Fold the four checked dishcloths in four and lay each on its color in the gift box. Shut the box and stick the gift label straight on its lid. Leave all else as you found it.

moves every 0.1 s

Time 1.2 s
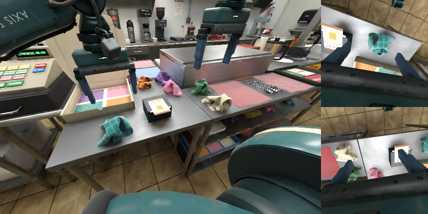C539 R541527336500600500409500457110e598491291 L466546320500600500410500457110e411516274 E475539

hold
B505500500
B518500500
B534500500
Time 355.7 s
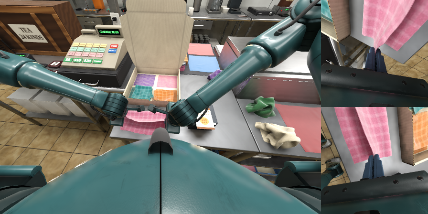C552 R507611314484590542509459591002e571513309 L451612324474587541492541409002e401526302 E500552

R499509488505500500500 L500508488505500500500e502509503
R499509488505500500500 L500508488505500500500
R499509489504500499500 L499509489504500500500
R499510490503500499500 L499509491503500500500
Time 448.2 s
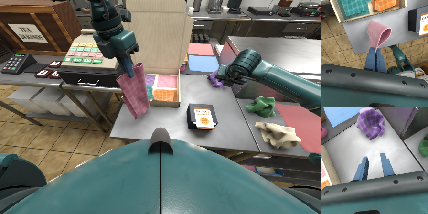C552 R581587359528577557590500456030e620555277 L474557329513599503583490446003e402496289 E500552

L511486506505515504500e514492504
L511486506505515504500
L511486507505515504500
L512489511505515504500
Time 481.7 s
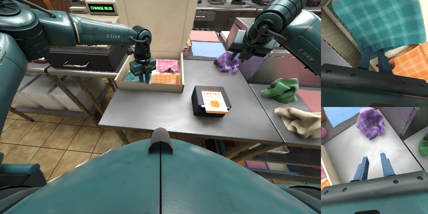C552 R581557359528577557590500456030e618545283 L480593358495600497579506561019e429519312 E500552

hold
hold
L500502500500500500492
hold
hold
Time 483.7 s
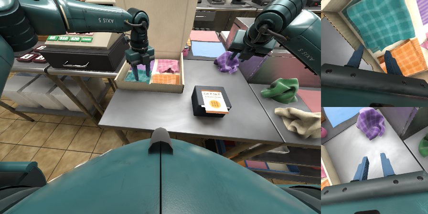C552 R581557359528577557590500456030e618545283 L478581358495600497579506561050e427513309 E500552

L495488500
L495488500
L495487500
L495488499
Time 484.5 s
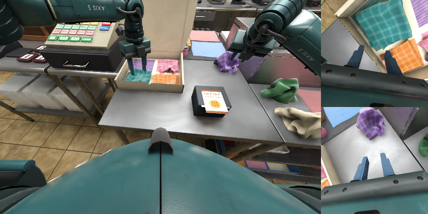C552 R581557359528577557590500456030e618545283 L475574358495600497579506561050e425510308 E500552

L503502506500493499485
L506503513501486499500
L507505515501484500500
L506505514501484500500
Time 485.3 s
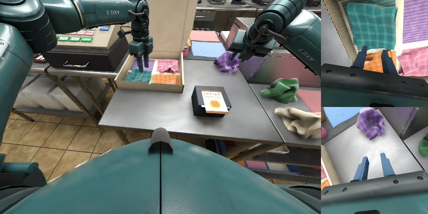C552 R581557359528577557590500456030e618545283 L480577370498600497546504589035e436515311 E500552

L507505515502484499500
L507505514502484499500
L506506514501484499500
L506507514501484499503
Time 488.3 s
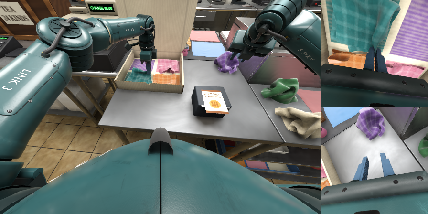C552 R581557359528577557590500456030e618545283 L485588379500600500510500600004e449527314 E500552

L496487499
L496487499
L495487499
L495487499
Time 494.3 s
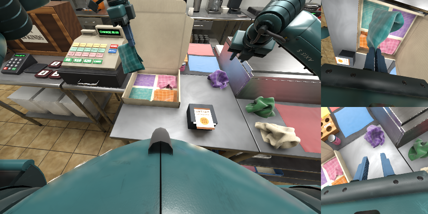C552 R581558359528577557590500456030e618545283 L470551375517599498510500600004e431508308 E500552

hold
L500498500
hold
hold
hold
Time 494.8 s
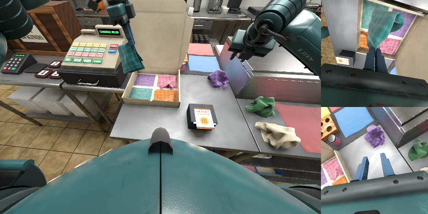C552 R581557359528577557590500456030e618545283 L470551375517599498510500599004e431507308 E500552

hold
hold
R488500498502492500496 L501498496
R476500496504485500500 L502497491
R472499494504482500500 L502496489
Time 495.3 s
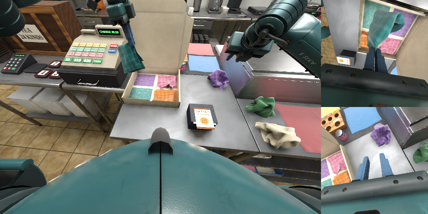C552 R574557358519575563595501470026e619546282 L471550372517599498510500599004e429506307 E500552

R472500494504482500500 L501496489
R472501495504482500500 L501497490
R472501495504482500500 L502497490
R472501494504482500500 L503496490
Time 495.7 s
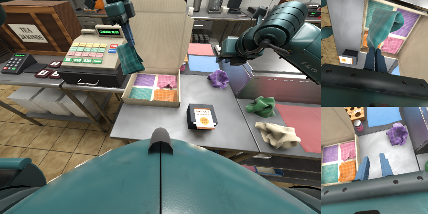C552 R562558355501571571600502497026e620547280 L471548368517599498510500599004e425504305 E500552

R472501493504482501500 L502496490
R471501493504482501500 L501496490
R471501494504482500500 L501496490
R471501494504482500500 L501497490
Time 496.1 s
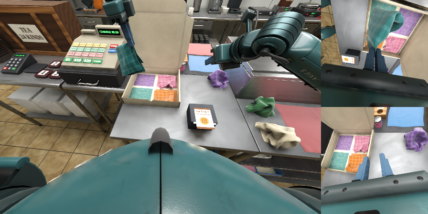C552 R549558353482566573597501524026e621549279 L472547364517599498510500600004e421502303 E500552

R471501493504482500500 L501497490
R471500493504482500500 L501496490
R471501493504482501496 L501496490
R470501492504482503500 L501497490
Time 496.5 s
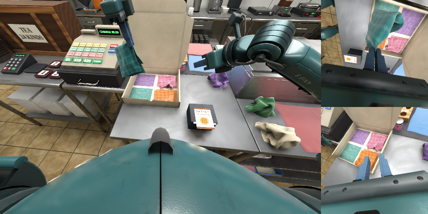C552 R537559350462562569587500549022e620551279 L472545359517599498510500599004e418500301 E500552

R469501492504483505500e499505500 L502497490
R469501492504483506500e499505500 L502497490
R470502491504483506500 L502497490
R470502491504484506500 L503498490
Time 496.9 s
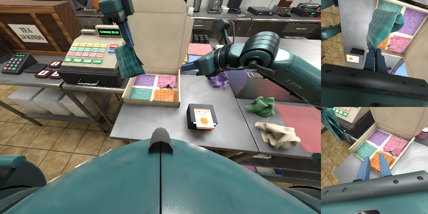C552 R525559346443555561574502567022e619554280 L473544355517599498510500600004e416498299 E500552

R469501491504484506500 L503498490
R469501491504483506500 L502498490
R470501491504483506500 L502498490
R471501490504484506500 L502498490
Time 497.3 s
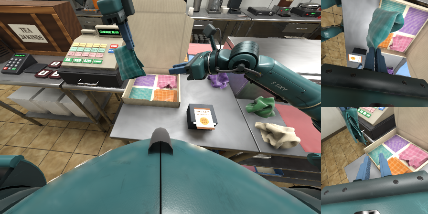C552 R510560342423544545552503585022e615559282 L474544350517599498510500600004e414497298 E500552

R471501489504483506500 L502497490
R472500488504483506500 L502497490
R472500488504484506500 L503497490
R472501488504484506500 L503498490
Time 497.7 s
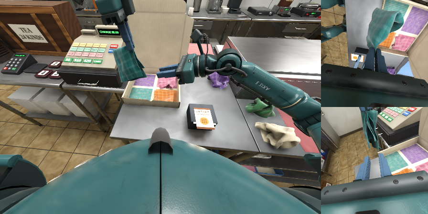C552 R497560337410535527529502596022e610564287 L476542346517599498510500599004e412496296 E500552

R474501489504484506500 L502499490
R485500493503490504500e490506506 L501499494
R495500497e498500502
hold
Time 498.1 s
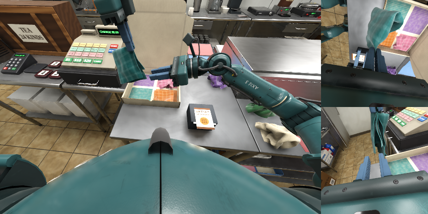C552 R492560335406530517517499598022e605567289 L476542344517599498510500599004e411495295 E500552

hold
hold
hold
hold
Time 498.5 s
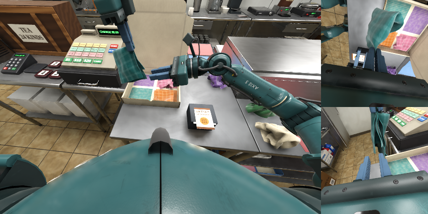C552 R492560335406530517517499598022e605567289 L476542344517599498510500599004e411495295 E500552

hold
hold
hold
hold
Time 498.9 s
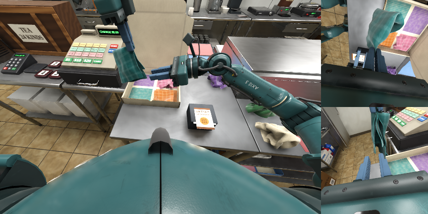C552 R492560335406530517518499598022e605567289 L476542344517599498510500599004e411495295 E500552

hold
hold
hold
hold
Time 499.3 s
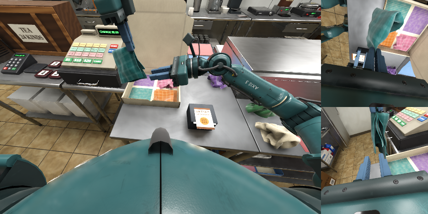C552 R492560335406530517518499598022e605567289 L476542344517599498510500599004e411495295 E500552

hold
hold
hold
hold
R493502502500500500503
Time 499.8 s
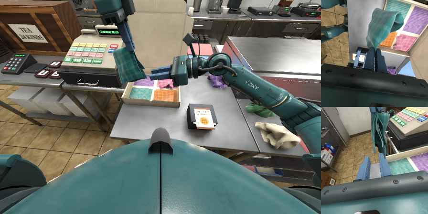C552 R492560335406530517518499598023e605567289 L476542344517599498510500599004e411495295 E500552

R486504503
R484506505500500500495
R484506505
R484506504
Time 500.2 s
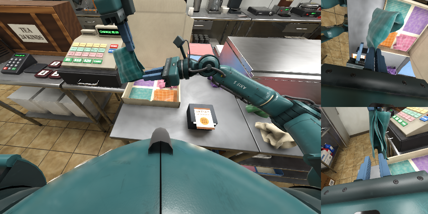C552 R485563337406530517517499598020e600568293 L476542344517599498510500599004e411495295 E500552

R483506503
R482506503
R483505502
R490503501
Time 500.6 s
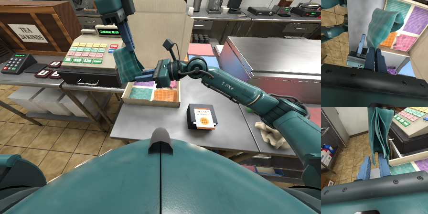C552 R477565338406530517517500598020e594570296 L476542344517599498510500599004e411495295 E500552

hold
hold
R500500500
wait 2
R500500500500500500480
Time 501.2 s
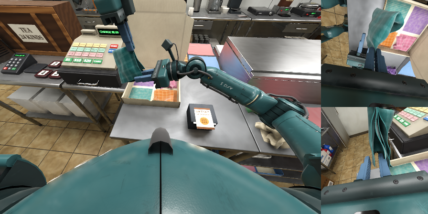C552 R477565338406530517518499598020e593570297 L476542344517599498510500599004e411495295 E500552

hold
hold
hold
hold
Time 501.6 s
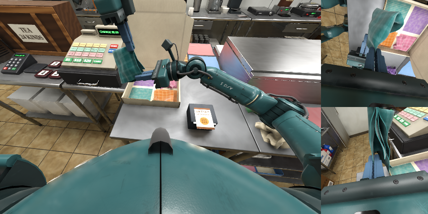C552 R477565338406530517518499598002e593570297 L476542344517599498510500599004e411495295 E500552

hold
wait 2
R504491498499499494500 L494498500500499496500
R508482496498499488500 L488497500500499492500
R509478495498499486500 L484497499499500491500
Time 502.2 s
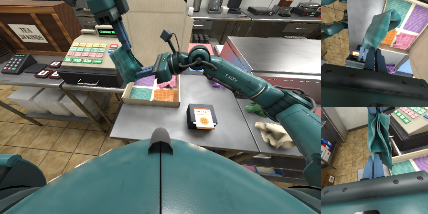C552 R479561337409538516517499599002e593564299 L473541344523597498509500600004e407497293 E500552

R508479496498498486500 L485496499499501491500
R509478496498498486500 L487496500499500491500
R508478496498498486500 L488496500499500491500
R506479496498499486500 L492494499499500491500
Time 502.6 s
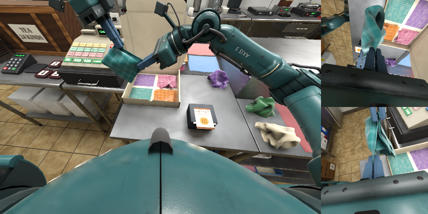C552 R482550335420558512514499599002e592550304 L467539343538592496510500600004e399501291 E500552

R505479497498499485500 L496492498499500491500
R505478498498499484500 L497492498499500492500
R506478498498499484500 L498492499499500492500
R506477498498499484500 L498491499499499491500
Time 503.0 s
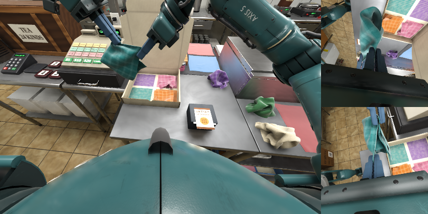C552 R484541334436576509512499599002e585535309 L467536342550586494510501599004e394504289 E500552

R505477498498499485500 L497491499499499491500
R505477497498498485500 L496491499500500492500
R505478497498498485500 L496493500500500493500
R505485498499499491500 L497497501500500496500
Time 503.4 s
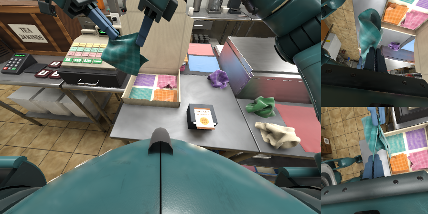C552 R485532333453588505510500599002e575521310 L467532341562579493510500599004e390507287 E500552

R503494499500500497500
L497502502500499502500
R503498500
hold
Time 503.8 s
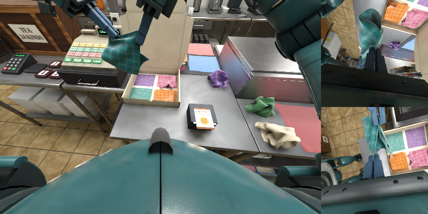C552 R485532333454589505511500599002e573519310 L467531341562578493510501599004e390508287 E500552

hold
L496502502501500502526
hold
hold
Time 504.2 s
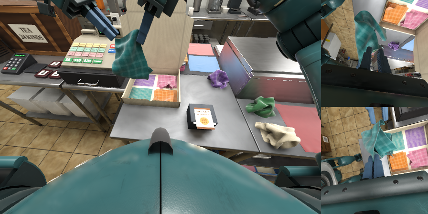C552 R486531333454589505510500599002e574519310 L466532342561579494510500599020e390508287 E500552

hold
hold
hold
hold
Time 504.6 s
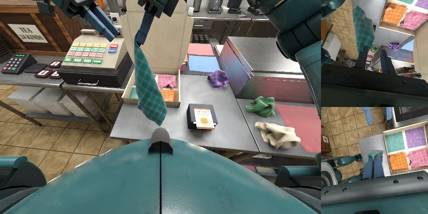C552 R486531333454589505510500599002e574519310 L466532342561579494510500599030e390508287 E500552

hold
hold
R501499500500500495500 L489498500499500496500
R503499499499500490500 L478496501499500493500e488507490
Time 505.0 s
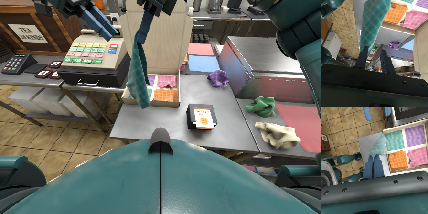C552 R486531333458591505510499599002e573518310 L463531342564577493510500599030e389508286 E500552

R502499499499500488500 L471496502499500492500
R502499500499501489500 L474496502500501492500
R503499501497507494500 L484500501505505494500
R502500501495513498500 L493505500510509496500
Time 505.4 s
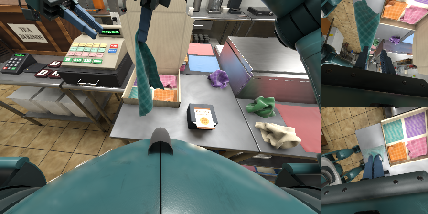C552 R487530333470595504517502598002e568513309 L454530343571570493515494599030e384512282 E500552

R501500501494516500500 L497508499512511497500
R500500501495516501500 L497508499512511497500
R500500501495516501500 L496507499513511497500
R501500500495516501500 L496507500513511497500
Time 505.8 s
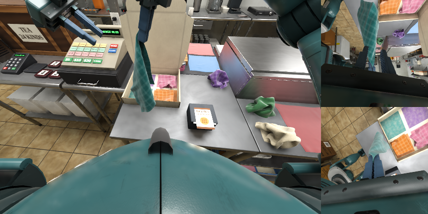C552 R488530334470595503541510591002e568512309 L452534342573568494530475592030e381516281 E500552

R501500501495517501500 L496507500513511497500
R501500501495517500500 L497508500512512497500
R501500501494516500500 L496508500512512497500
R500500501494516501500 L496508500513511497500
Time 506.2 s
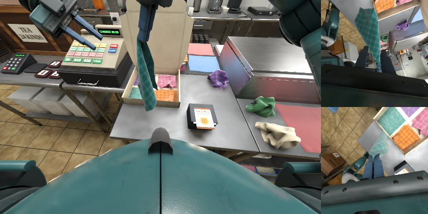C552 R488530334470595503561517577002e568511309 L451537342575565494544457579030e380520280 E500552

R500500501495517501500 L496508499513511497500
R501500501495517500500 L496507499512511497500
R501500501495516500500 L495507499512511496500
R501500501495516501500 L495507500513511496500
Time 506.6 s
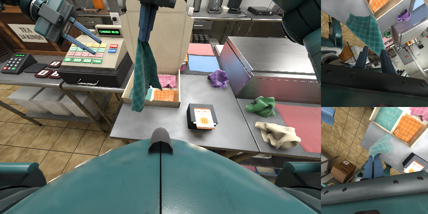C552 R488530334470595503578523558002e568510308 L449540342578562493553441561030e378524279 E500552

R501500501495516501500 L496508500513511497500
R500500501495515500500 L497507499512511498500
R500500500497510500500 L498504499507507498500
L499502500
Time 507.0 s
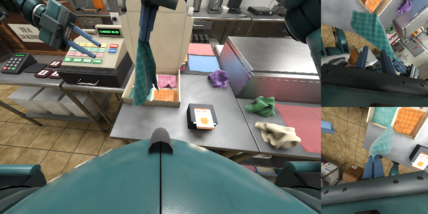C552 R488531335470595503587526541002e569509308 L447543342579561492557431545030e377526279 E500552

hold
L500500500
hold
hold
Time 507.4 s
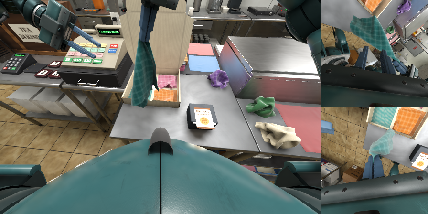C552 R488531335470595503587526542002e569509308 L447543342579561492557431545030e377527279 E500552

hold
hold
hold
hold
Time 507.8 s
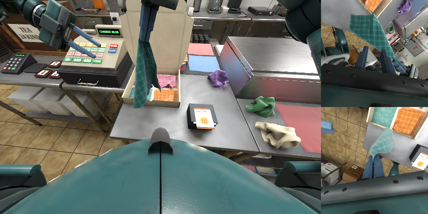C552 R488531335470595503587526542002e569509308 L447543342579561492557431545030e377527279 E500552

hold
hold
hold
hold
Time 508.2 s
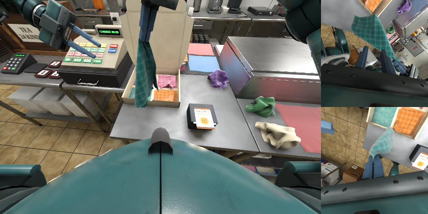C552 R488531335470595503587526542002e569509308 L447543342579561492557431545030e377527279 E500552

hold
hold
hold
hold
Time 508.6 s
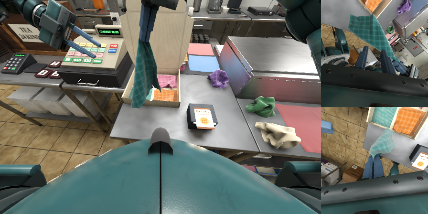C552 R488531335470595503587526542002e569509308 L447543342579561492557431545030e377527279 E500552

hold
hold
hold
hold
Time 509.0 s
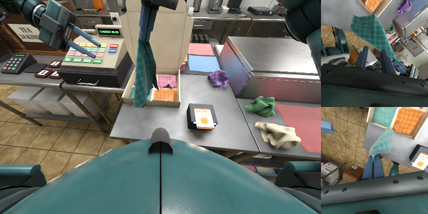C552 R488531335470595503587526542002e569509308 L447543342579561492557431545030e377527279 E500552

hold
hold
hold
hold
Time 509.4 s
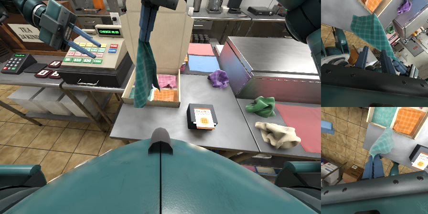C552 R488531335470595503587526542002e569509308 L447543342579561492557431545030e377527279 E500552

hold
hold
hold
hold
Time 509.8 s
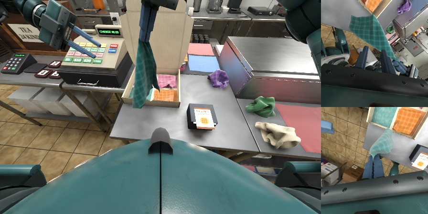C552 R488531335470595503587526542002e569509308 L447543342579561492557431545030e377527279 E500552

hold
hold
hold
hold
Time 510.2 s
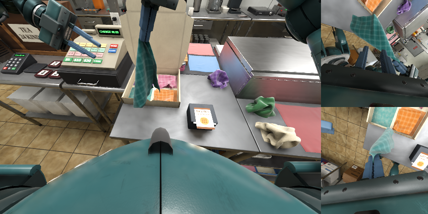C552 R488531335470595503587526542002e569509308 L447543342579561492557431545030e377527279 E500552

hold
hold
hold
hold
